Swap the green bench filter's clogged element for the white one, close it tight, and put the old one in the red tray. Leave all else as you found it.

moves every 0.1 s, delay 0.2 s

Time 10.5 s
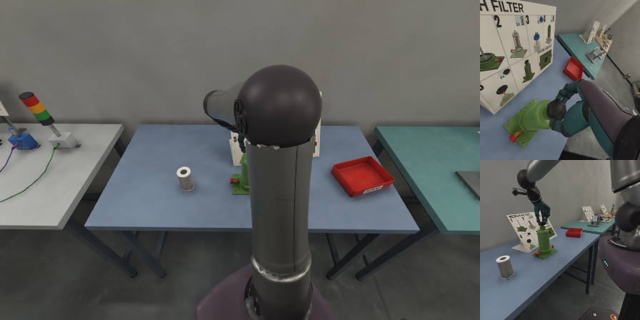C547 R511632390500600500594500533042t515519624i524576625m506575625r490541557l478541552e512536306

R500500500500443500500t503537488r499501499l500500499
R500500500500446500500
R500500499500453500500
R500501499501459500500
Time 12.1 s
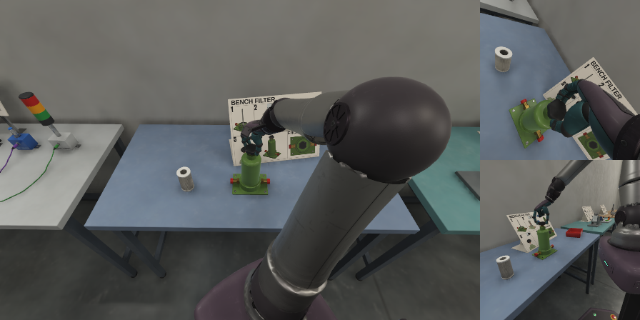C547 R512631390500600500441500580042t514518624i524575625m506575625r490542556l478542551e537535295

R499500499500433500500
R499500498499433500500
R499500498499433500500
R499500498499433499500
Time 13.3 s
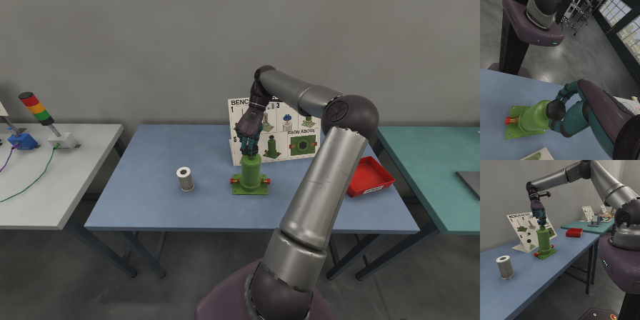C547 R511631390499600500454500411043t517517624i523575625m507574625r490543556l478542551e553563336

Rt499491500i500511500m500511500r500499502l500499501
Rt499493500i500506500m500507500r500498506l501498505
Rt499497500r500499504l501499504
R500499499500502500500t499501500l500499503e503502501
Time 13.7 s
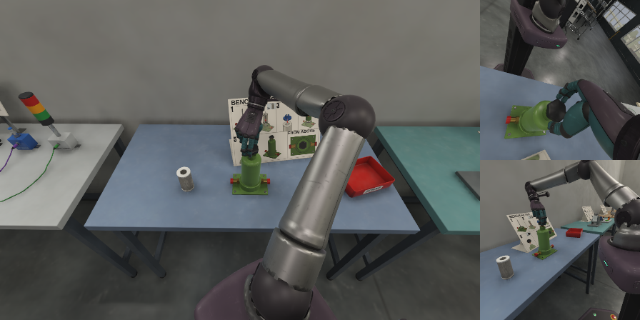C547 R511631390500600500457499410055t516511624i524582625m506580625r490543556l478541551e552563337

R501499499500514500500r500498504l501498503e508499494
R501500499500529500500l501498503
R501500499500546499500
R501499499500558500500r500500502l500500501
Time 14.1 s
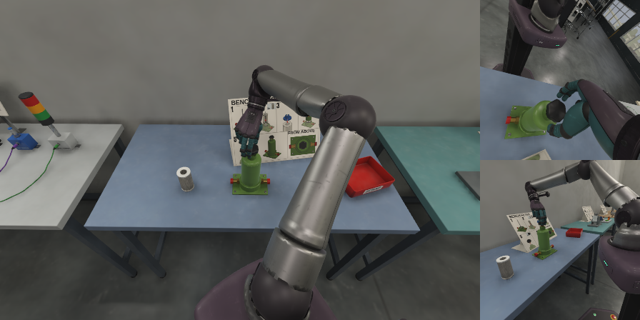C547 R511631390500600500454500411061t515509624i524584625m507584625r490541561l478539556e553563337

R500499499501564500500l500501501
R501499498501567500500r500501501
R500499499501568500500r500501501l500501501
R500499499500568501500
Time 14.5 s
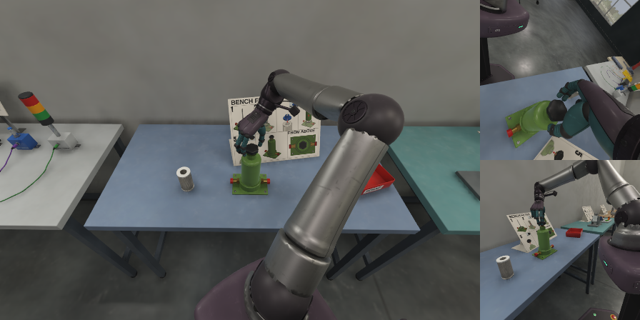C547 R511631390501600499413500451060t515509624i524584625m507584625r490539565l479538558e558556326

R500500499501568501500
R501500499501568500500
R501500498501569500500
R501499498501567500500
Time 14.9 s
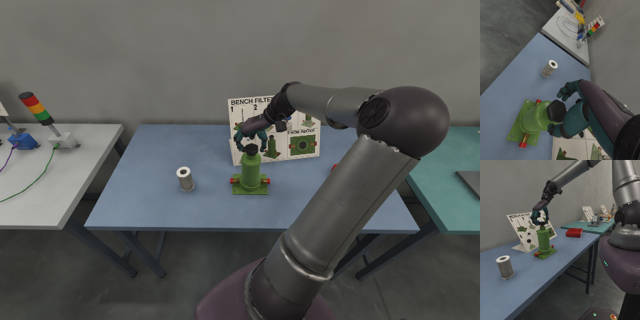C547 R511631390500600499404500527060t515509624i524584625m507584625r490540566l478539559e552543308

R501499499501558500500
R501499499501547500500
R500498500501538500500
R500498500501533499500
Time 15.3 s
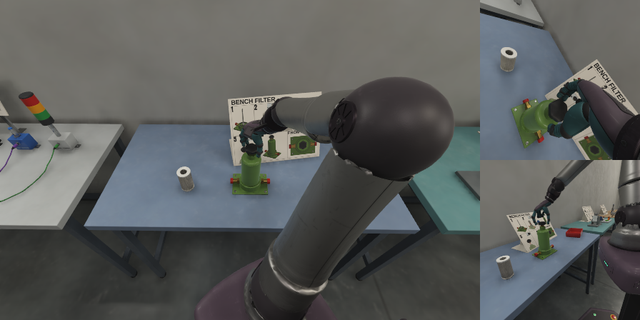C547 R511632390500600499449501586060t515509624i524584625m507584625r490540566l478539559e535534294

R500498499501531499500
R500499499501531500500
R500499499501531500500
R500499500500531500500e484499501
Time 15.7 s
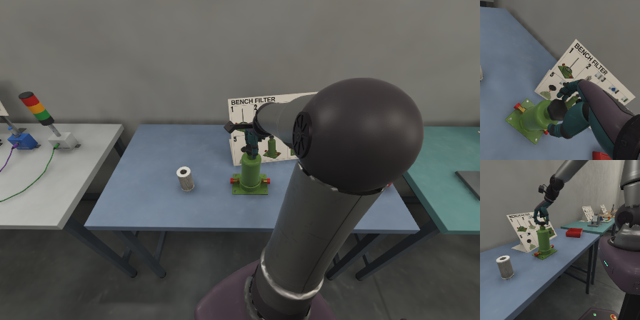C547 R512631390500600499488501599060t515509624i524584625m507584625r490540566l478539559e525532289

R501499500500534500500
R501499501500540500500
R501499500501547499500
R501499501501554499500
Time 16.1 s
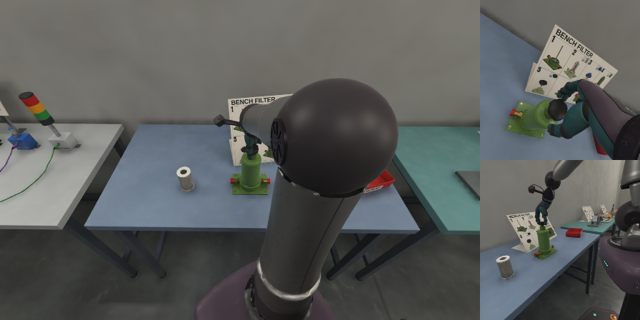C547 R511632390499600499523501597060t515509624i524584625m507584625r490540566l478539559e520532289

R500499500501561499500
R500499500500565499500
R500500499500567500500
R500500499499568500500
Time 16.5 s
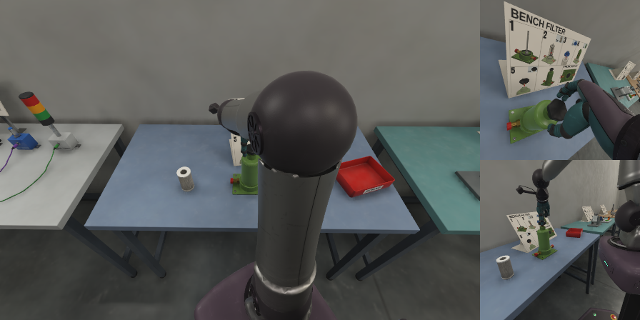C547 R512631390499600500573500568060t515509624i524584625m507584625r490540566l478539559e515533297

R500501498499568500500
R499501498499568501500
R499501498499568501500t500502500i500497500m500498500e488528548
R499500498499564501500t500506500m500497500
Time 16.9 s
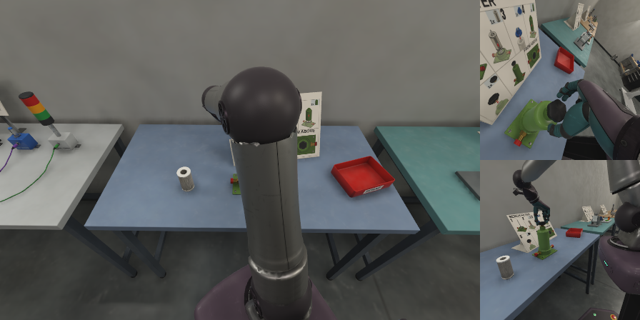C547 R512631390500600501600500498060t515509624i524584625m507584625r490540566l478539559e506540312

R500500499499557501500t500501500i500499500m500499500
R501500499499540501500t500509500i500495500m500496500r500500499
R501501499499523502500t500501500i500499500m500499500r500499500
Rr500499500
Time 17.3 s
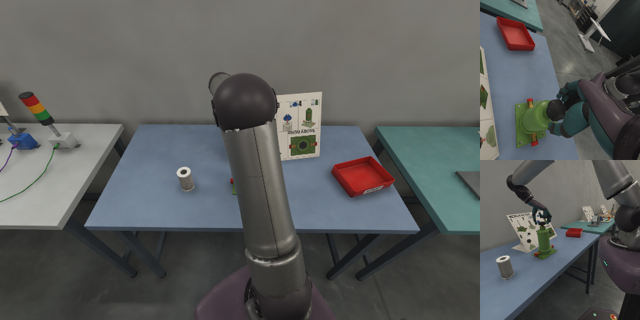C547 R511631390501600501572500431055t515512624i524582625m507582625r490540566l478539559e503548325

Rt500497500r500500501
Rr500501500
Rt500499500
hold
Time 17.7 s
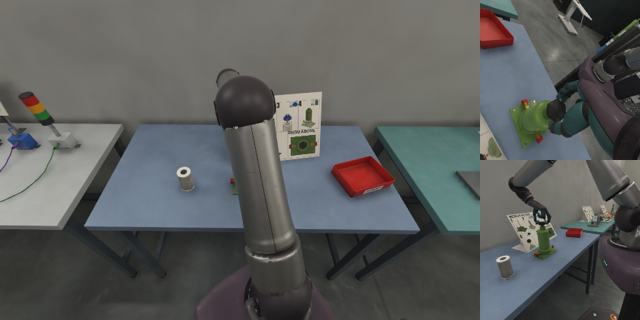C547 R512631390500600500557500418052t515514624i524580625m506581625r490540566l478539559e503550329

hold
R501499499500503500500
R501500500500506500500t500502500i500498500m500498500
R502500500500507500500t500505500i500495500m500495500
R501500500500505500500
Rt500505500i500495500m500495500
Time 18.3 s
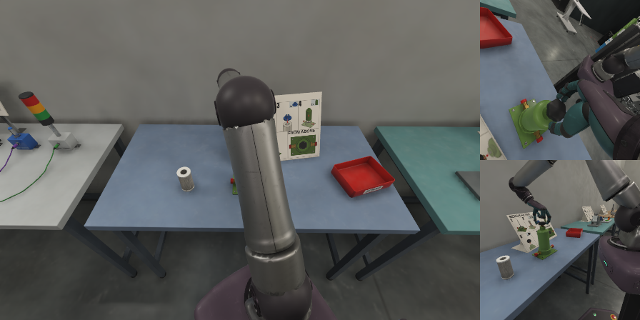C547 R512631390500600500555500416053t515513625i524580625m506581625r490540566l478539559e503550329

Rt500501500i500499500m500499500
R501499499500489500500t501516497i499492499m500493498r500500498l501500499
R501499499500474500500t503530492i499486497m499486496r500500497l501500497
R501499499500456500500t504538488i498481496m499482494r500500497
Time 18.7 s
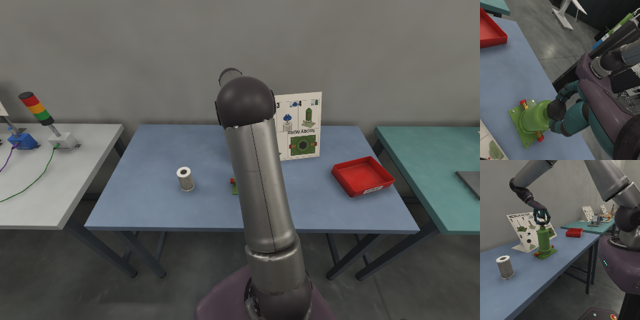C547 R512632390500600500551500414046t515516625i524576625m507577625r490540566l478539559e503551330

R501499499501444500500t503536488r500500497l501500497
R501498499501436500500t503538487i498480495m500481494r500500497e509474460
R501498499500433500500r500500497l500500498
R501498499500432499500r500500497l500500498
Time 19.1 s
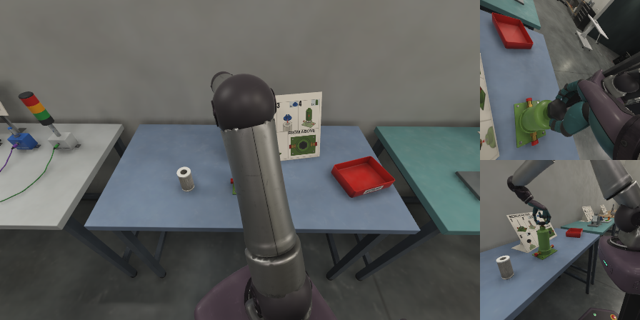C547 R512632390500600500581500441042t516519624i524575625m505576625r490540563l479539556e503547324

R501498499500432499500
R501498499501432500500r500501497l500501498
R501499499501432500500
R501499499501435500500
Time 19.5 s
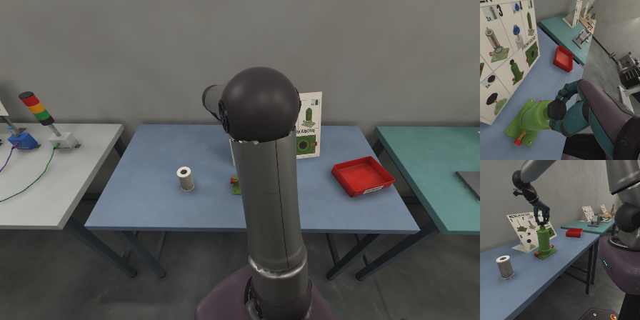C547 R512631390500600500599500515041t515519624i524575625m506575625r490540559l479539554e508538309

R500499499501439500500t502538487r499501499l500501499
R500499499500445500500
R500499499500454500500
R501499499500461501500r500501499l500501499e515498489
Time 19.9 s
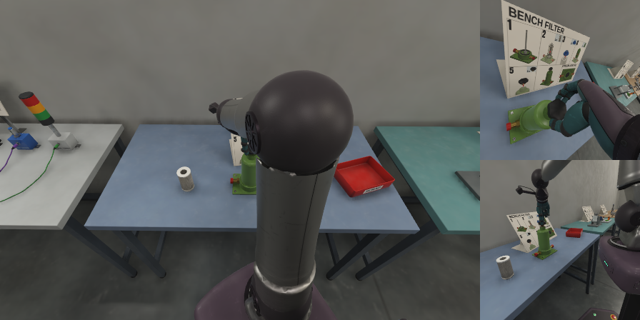C547 R512631390500600500561500579041t515519624i524575625m506575625r490541557l479541552e516533294

R501499499500465501500
R501499499500467501500e519500498
R501499499501468501500
R501499499500469501500
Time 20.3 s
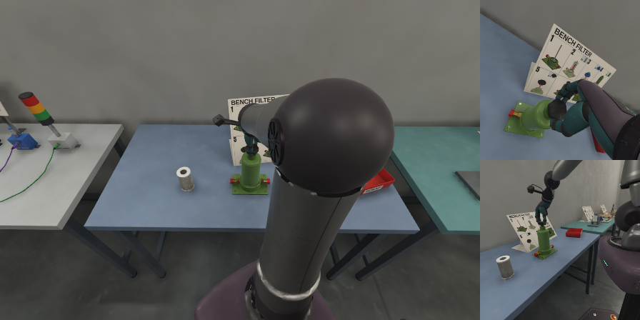C547 R512631390500600499516501599041t514519624i524575625m506576625r490542556l478542551e521532289

R501499499500469501500
R501499499500468501500e528504511
R501499499499461502500
R501499499499452502500
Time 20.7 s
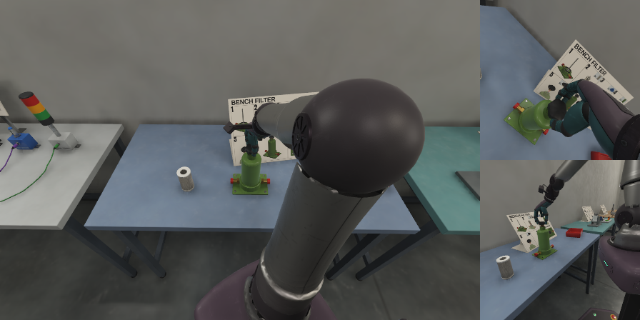C547 R512631390501600500479500598041t514519624i524575625m506576625r490542556l478542551e527532289

R501499500499444502500
R501499500499437502500
R500499500499434502500
R500499499499432502500
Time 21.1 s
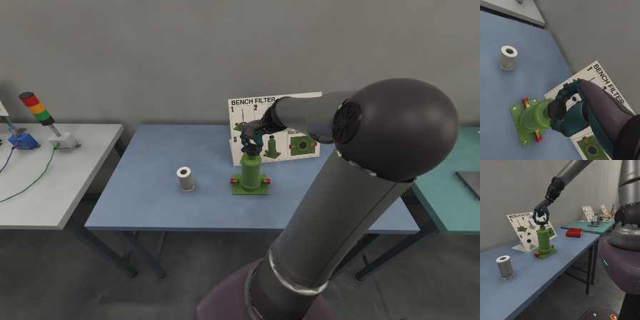C547 R512631390502600500434501575041t514519624i524575625m506576625r490542556l478542551e540535296

R500499499499432501500
R500499499499432501500
R500499500499440500500
R500499499499453500500
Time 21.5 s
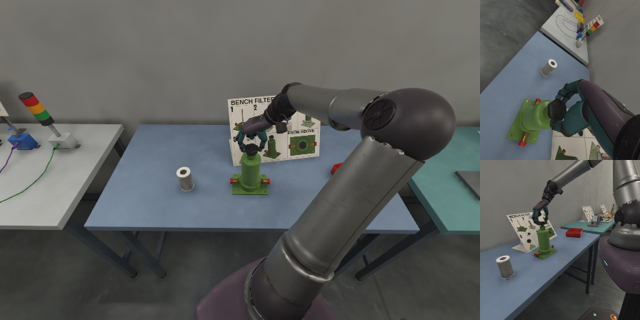C547 R511631390501600501400501508041t514519624i524575625m506575625r490542556l478542551e556547311

R500499499499470500500t502520496i498490499m500490498
Rt499500500i499500500m500499500
R500499499499494500500t500498500i500502500m500502500
Rt499496500i500504500m500504500
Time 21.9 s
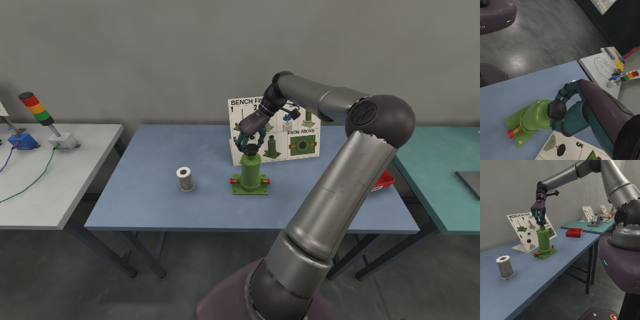C547 R512631390500600501413501451042t514519624i524575625m506575625r490542556l478542551e559557326

Rt500489499i500510500m500510500r500499502l500499501
Ri500510500m501511500r500497503l501497503
Rt501495500i500504500m501505500r500499506l500499504
Rm501499500r500499504l500499503
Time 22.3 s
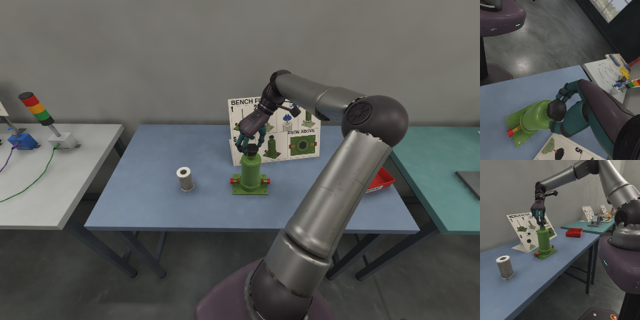C547 R512631390500600500416500446053t514513624i524581626m505581625r490542556l478542551e559558327

R500499498500509500500t500502501i499498500r500500503l501499505
R500499498500524500500t500502500r500500502
R500499498500541500500r500500502l501500504
R500499498500555500500r500500502l500500502
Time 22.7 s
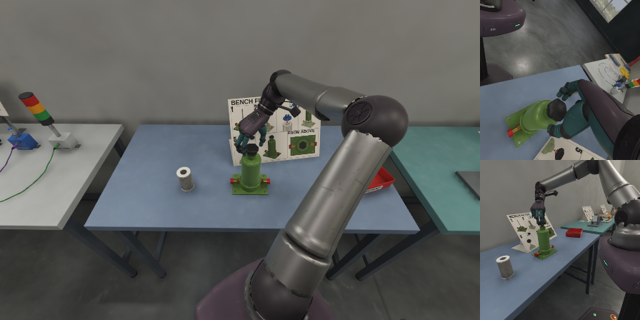C547 R512631390500600500415500448062t515508624i524585626m506585625r490540562l478539556e559558327

R500499498501564500500r500500502
R500499499501569500500r500500502
R500499499501570500500
R501500499501570500500
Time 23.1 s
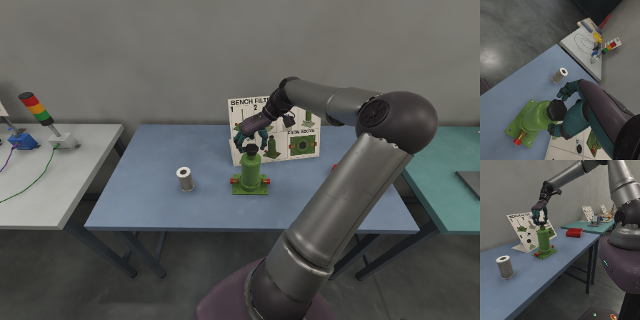C547 R511631390500600499400500500060t515509624i523585625m507585625r490540565l479539559e557548314

R501500498501565500500
R502499498501557500500
R501499499501548500500
R501499500501543500500
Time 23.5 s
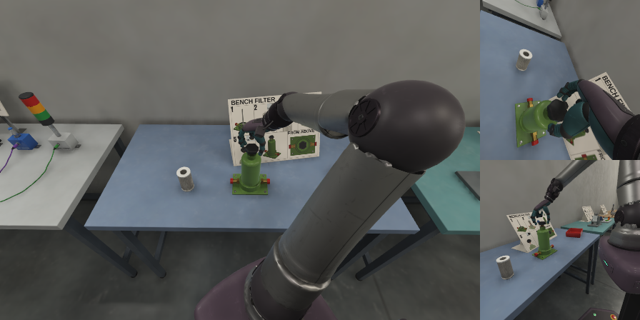C547 R512631390500600499430501571060t515509624i523585625m507585625r490540566l479539560e542536297

R500499500501538500500
R499498500501535500500
R499498499501532500500
R500499499500532500500
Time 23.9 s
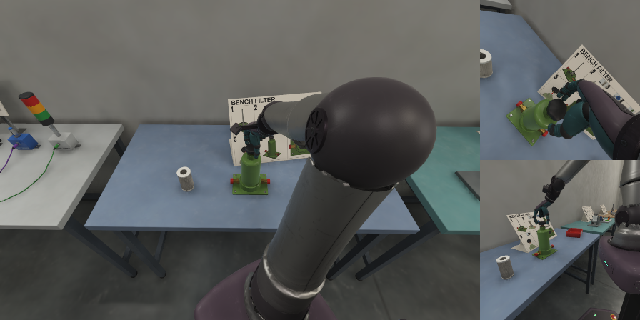C547 R512632390500600499476501597060t515509624i523585625m507585625r490540566l479539560e528532290

R501499499500534500500e481500500
R501499500500537500500
R501498501501540499500
R501499501501545499500
